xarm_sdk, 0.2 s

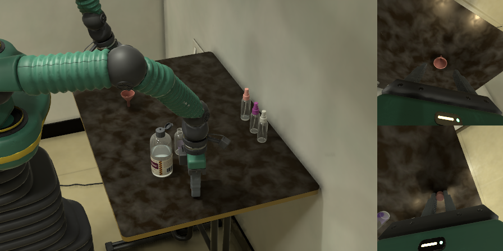R 539 -248 17, 0 0 -100, -30 -95 0, 22. L 489 264 108, 31 5 -95, -15 99 0, 79. Base. Camera 55 -1416 1127, 30 76 -58, 93 -38 -1
right.set_servo_cartesian([538.6, -248.1, 16.8, 180.0, 0.2, -17.5])
right.set_gripper_position(167)
left.set_servo_cartesian([488.9, 263.6, 107.5, 179.9, 18.0, -171.3])
left.set_gripper_position(614)
base.move(0.0, 0.0, 0.0)

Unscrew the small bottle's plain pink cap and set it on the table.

right.set_servo_cartesian([538.5, -247.7, 16.2, 180.0, 0.3, -17.4])
right.set_gripper_position(283)
left.set_servo_cartesian([491.3, 263.6, 89.7, 179.9, 18.0, -171.2])
base.move(0.2, 0.0, 0.0)
